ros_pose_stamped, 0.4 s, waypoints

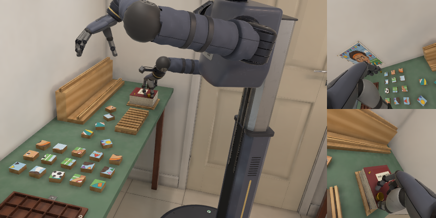R 264 -445 857, 0 0 -100, 32 -95 0, 10, tips 4 29 125, 29 62 125, 7 45 70, -10 42 62, -21 40 56. L 508 -30 1182, 0 0 -100, -100 0 0, 96, tips 15 12 123, 21 -106 124, 4 -106 125, -13 -107 122, -28 -104 102. Base. Camera 466 1025 1470, -17 -89 -42, -98 15 8
right_pose: {position: {x: 0.2640, y: -0.4449, z: 0.8569}, orientation: {x: 0.987, y: 0.163, z: -0.001, w: 0.002}}
right_gripper: {position: 0.0096}
right_thumb: {thumb_x: 0.0035, thumb_y: 0.0288, thumb_z: 0.1250}
right_index: {index_x: 0.0287, index_y: 0.0620, index_z: 0.1250}
right_middle: {middle_x: 0.0067, middle_y: 0.0448, middle_z: 0.0698}
right_ring: {ring_x: -0.0098, ring_y: 0.0420, ring_z: 0.0620}
right_little: {little_x: -0.0211, little_y: 0.0403, little_z: 0.0562}
left_pose: {position: {x: 0.5079, y: -0.0295, z: 1.1822}, orientation: {x: 0.707, y: -0.707, z: 0.000, w: 0.000}}
left_gripper: {position: 0.0960}
left_thumb: {thumb_x: 0.0150, thumb_y: 0.0120, thumb_z: 0.1231}
left_index: {index_x: 0.0211, index_y: -0.1056, index_z: 0.1242}
left_middle: {middle_x: 0.0040, middle_y: -0.1062, middle_z: 0.1253}
left_ring: {ring_x: -0.0126, ring_y: -0.1069, ring_z: 0.1215}
left_little: {little_x: -0.0282, little_y: -0.1044, little_z: 0.1022}
base: {forward: 0.0000, left: 0.0000, turn_left: 0.000}

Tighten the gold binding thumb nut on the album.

right_pose: {position: {x: 0.2637, y: -0.4448, z: 0.8578}, orientation: {x: 0.986, y: 0.165, z: 0.000, w: 0.001}}
right_gripper: {position: 0.0000}
right_thumb: {thumb_x: 0.0096, thumb_y: 0.0397, thumb_z: 0.1247}
right_index: {index_x: 0.0254, index_y: 0.0507, index_z: 0.1228}
right_ring: {ring_x: -0.0099, ring_y: 0.0420, ring_z: 0.0617}
right_little: {little_x: -0.0211, little_y: 0.0403, little_z: 0.0557}
left_pose: {position: {x: 0.5078, y: -0.0295, z: 1.1823}, orientation: {x: 0.707, y: -0.707, z: 0.000, w: 0.000}}
base: {forward: 0.0000, left: -0.0001, turn_left: 0.000}
